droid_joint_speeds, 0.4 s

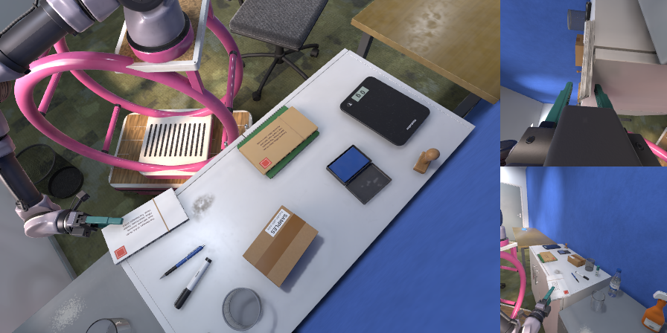R joints 148 95 33 73 -6 101 -87, 112 -583 7, 100 -2 0, 0 0 -100, 43. Camera 543 -743 746, -10 41 -91, 100 4 -9

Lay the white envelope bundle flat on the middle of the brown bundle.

[0.00, 0.00, 0.00, 0.01, 0.00, 0.00, 0.00, 0.96]
